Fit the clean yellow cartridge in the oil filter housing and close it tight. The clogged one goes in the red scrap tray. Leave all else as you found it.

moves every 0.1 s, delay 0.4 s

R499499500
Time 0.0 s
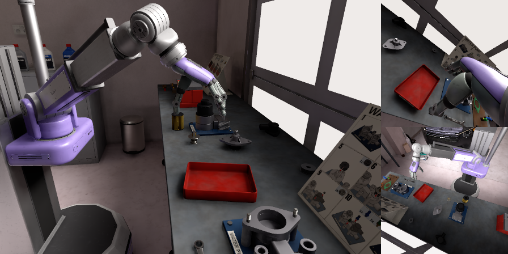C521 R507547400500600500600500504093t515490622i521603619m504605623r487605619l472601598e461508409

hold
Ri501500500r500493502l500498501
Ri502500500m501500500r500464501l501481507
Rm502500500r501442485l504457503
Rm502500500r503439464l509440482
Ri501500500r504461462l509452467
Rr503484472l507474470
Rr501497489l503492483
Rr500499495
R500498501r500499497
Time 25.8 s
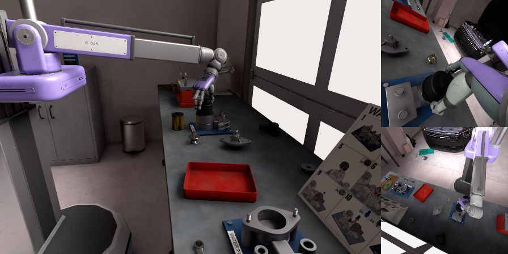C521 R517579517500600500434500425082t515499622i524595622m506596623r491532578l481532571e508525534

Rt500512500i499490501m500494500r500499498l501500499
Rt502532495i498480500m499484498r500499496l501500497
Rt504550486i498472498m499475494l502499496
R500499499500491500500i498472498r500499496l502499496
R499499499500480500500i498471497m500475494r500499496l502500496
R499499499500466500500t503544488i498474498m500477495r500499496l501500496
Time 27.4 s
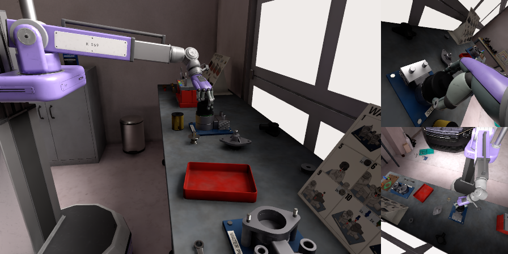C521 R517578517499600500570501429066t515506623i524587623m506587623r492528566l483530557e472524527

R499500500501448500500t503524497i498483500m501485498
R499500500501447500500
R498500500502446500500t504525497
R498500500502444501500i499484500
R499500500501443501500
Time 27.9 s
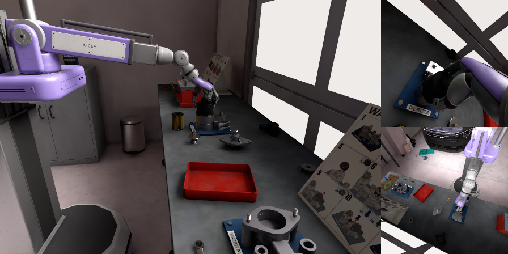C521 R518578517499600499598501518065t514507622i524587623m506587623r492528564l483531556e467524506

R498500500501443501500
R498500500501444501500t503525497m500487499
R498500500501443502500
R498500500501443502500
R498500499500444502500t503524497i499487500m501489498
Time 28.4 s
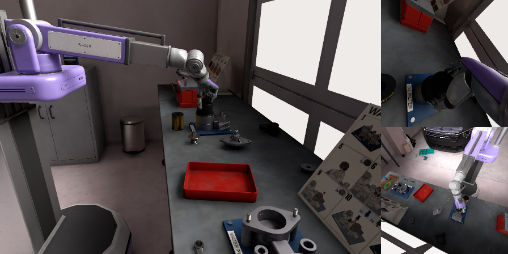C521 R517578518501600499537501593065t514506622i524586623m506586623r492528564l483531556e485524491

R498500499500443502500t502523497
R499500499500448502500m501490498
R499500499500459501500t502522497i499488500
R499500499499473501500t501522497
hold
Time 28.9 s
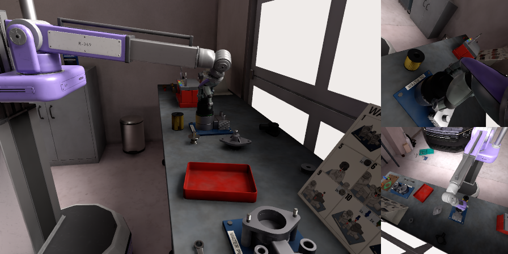C521 R517578518501600500439501579065t515505623i524585623m506585623r492528564l483531556e511524496

R499500499500497501500
hold
hold
R499500499500501501500t500513499i499493500m500494499r500500499
R499500499500503500500t500501500i500499500m500499500r500500499
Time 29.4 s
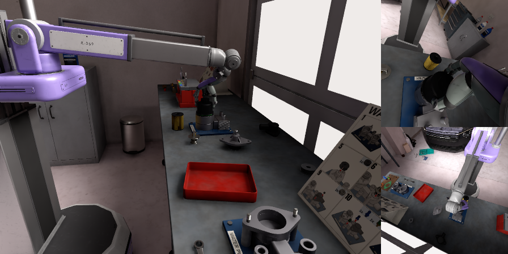C521 R517578518500600500412500548065t516505623i524586623m506586623r492528564l483531556e518524505

R499500500500504500500t500499500i500501500m500501500r499500500
R498500500500506500500r499500500
R499500499500511501500t500499500i500501500m500501500r500500499
R499500499500519501500m500501500r500500499
R499499499500534500500t501496500i500504500m500504500
R499499499500548499500t501493499i499509498m500508500r500500503l500499504
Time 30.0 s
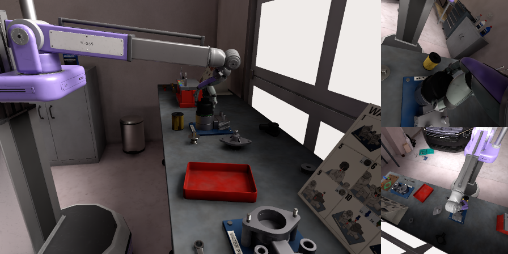C521 R517578518500600500414500551068t516504623i524587623m506587623r492528565l483531556e518524504

R499499499500555499500t500493499m500508500r499502507l499500508
R499498499501557499500t499498499i500504499r499502507l500500507
R499498499501557499500t499501500i500501500r500501505l500502509
R499499499501557499500r500501503
R499499500500556499500r500501503l500501505
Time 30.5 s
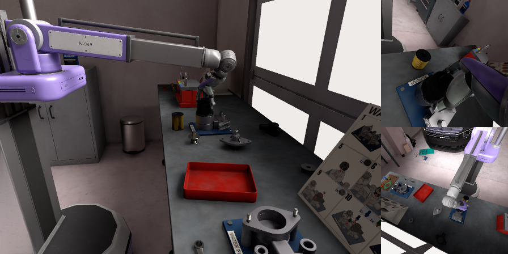C521 R517578518500600499456501590080t516498622i524594622m506593623r492528567l483530558e506525493

R499498500500556499500t500501500r500501503
R499498499500556498500r500501503l500501502
R499499499500556498500l500501502
R499498499499554498500l500501502
R499498500499552498500
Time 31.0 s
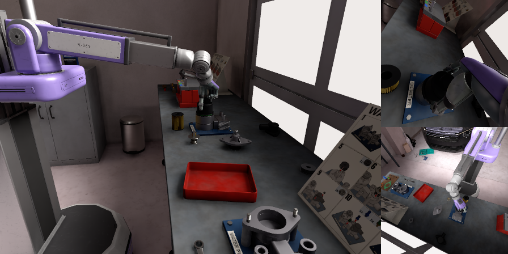C521 R517578518498600500555501584083t515498622i524597621m506596623r492531576l482531568e479524493

R499498500499553499500
R500499500499553499500
R501498499498554499500
R500498499498555499500
R500498499498557500500
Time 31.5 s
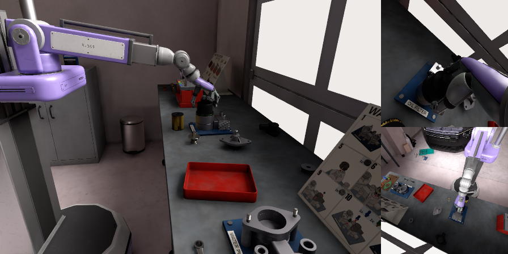C521 R517578517499600501600501500083t515499622i524597621m506596623r492532578l482532570e465524511

R500499499499556500500
R500499499499556500500
R499498499499556501500
R499498499499556501500
R499499499499556502500
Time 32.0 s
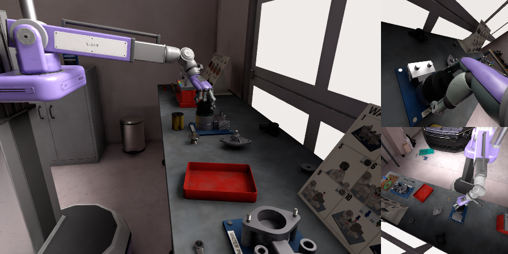C521 R517578517500600501554501416083t515499622i524597621m506596623r492532578l482532570e478524531

R499499499500549502500
R500498499500537501500
R499498499500522501500
R499498499500510501500
hold
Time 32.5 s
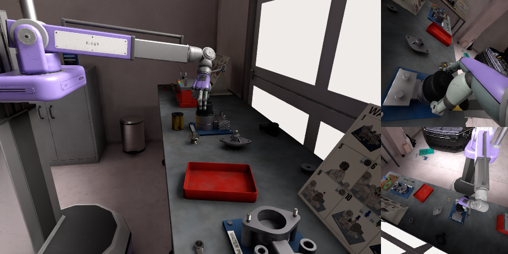C521 R517578517501600500457501410083t515499622i524597621m506596623r492532578l482532570e503525536

hold
Rt500501500i500499500m500499500
Rt500504500i500496501m500495500
Rt500508500i500493501m500492500
Rt500510500i500492501m500490500
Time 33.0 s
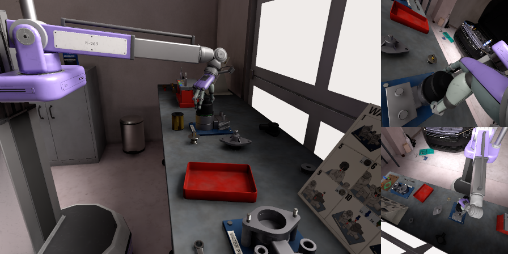C521 R517578517500600500434500425083t515499622i524596621m506596623r492532578l482532570e508525534

Rt500510500i500491501m500495500
Rt500498500i500493500m500495500
Rt500510500i499490501m500493500r500499498
Rt502531496i499481500m500484498r500499496l501499497
R500499500500499500500t504549487i498473498m500476494l501499496
R500499500500491500500t504551485i498472498m500475494r500499496l502499496
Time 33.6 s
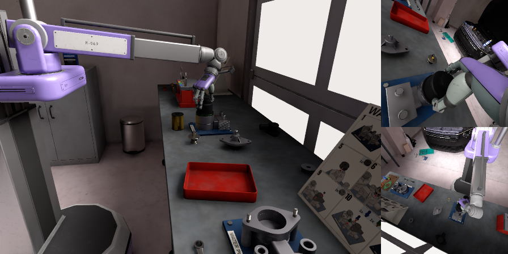C521 R517578517500600500434500425067t515505622i524587623m506586623r492532578l482532570e508525534

R499499499500480500500t504550484i498470496m500473493r500499496l502500496
R499499499500467500500t504547486i498471497m500474494r500499496l502500496
R500500499500455500500t504544487i497473497m500476494r500499496l501499496
R500500499500449500500t504539490i497476498m499479495r500499496l500499496
R500500500499448500500t504533493i498479499m499482497r500499496l500499496
R500500500499447499500t503528495i499482500m500485498r500499496
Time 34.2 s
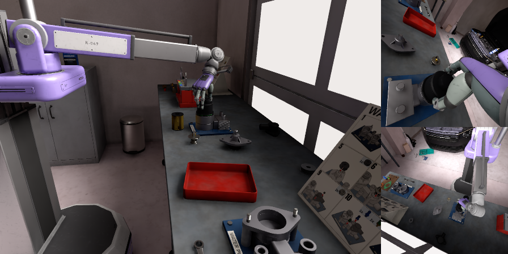C521 R517578517500600500456500410064t515507623i525586623m506585623r492530573l484531564e502524536

R500500500499446499500t502523496i499484500m501487498r500499496l500501498
R500500500500447499500t502521497i499485500m501488498r500500496
R500500500500447499500t502520497l500501499
R500500501500448499500t502522497i499484500m500487498r500500497
R499500501500448499500t503527496i499482500m500485498r500500497
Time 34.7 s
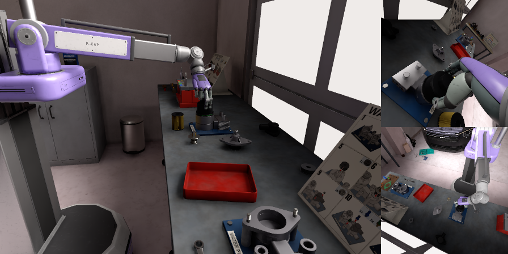C521 R517578517499600500547501412064t515507623i524587623m506586623r492528567l483530558e478524531

R499500501501448499500t503531494i499480499m500483497
R499500501501449500500t504533494i498479499m500482497
R498500501501449500500t505533493i498478499m500481496
R498500500501448500500i498479499
R498500500502448500500t505532494i499480499m501482497
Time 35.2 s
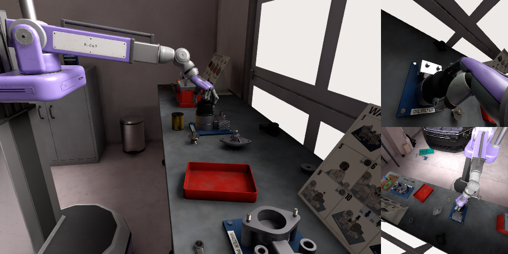C521 R518578517499600499599501488064t514507622i524587623m505586623r492528564l483531557e466523512

R498500501502448500500t505531494m501483497
R498500501501447501500
R498500501501447501500t504529495i499481500m501484498
R498499500501447501500t504528496i499483500m501485498
R497499500501448501500t504526496m501486498
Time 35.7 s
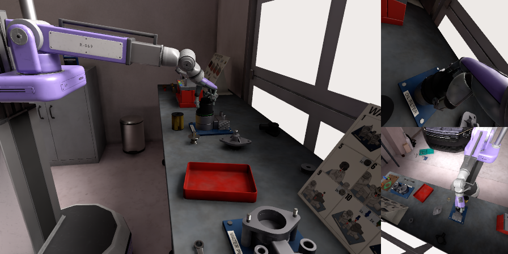C521 R518578517500600499568500573064t514507623i523586623m505586623r492529564l483531557e476523494

R497499500501448502500
R498498500500447502500t504527496
R498497500500453501500t504528495
R498496499500463501500
R498496499500474501500
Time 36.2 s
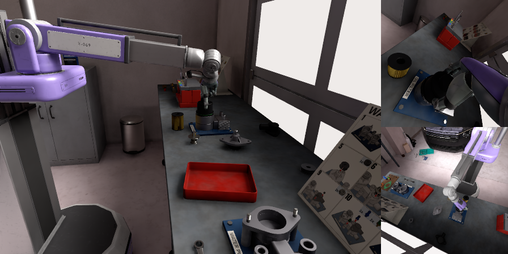C521 R517577518501600500479501598065t515506623i523586623m505585623r492529564l483531557e501523491

R499497499500482501500
R499497499500489501500
R499498500500495501500t501529495
hold
hold
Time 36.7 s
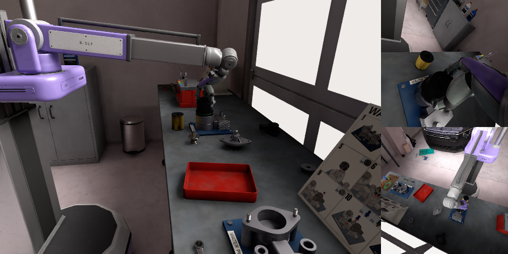C521 R517577518500600500425500567065t517506623i524586623m506585623r492529564l483531557e515523500

R499497499
R499492499
R499484499
R499477499
R499474499
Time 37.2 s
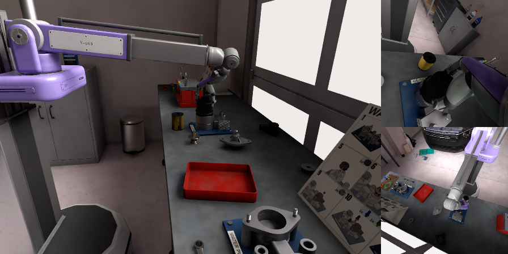C521 R517576518500600500422500563065t516506623i524586623m506585623r492529564l483531557e516523501

R499477499
R499483499
R499490499
hold
hold
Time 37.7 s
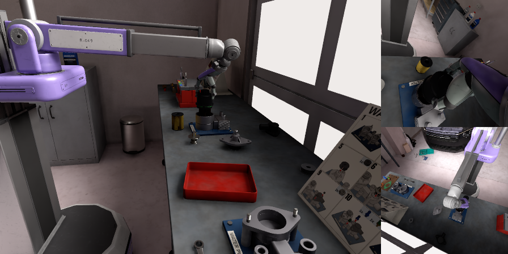C521 R517566518500600500423500563065t516506623i524586623m506585623r492528564l483531557e516514501

hold
R496498507500504500500t500529495
R492498515500508500500
R487499524500512499500
R484499529500515499500
R482498532500517500500
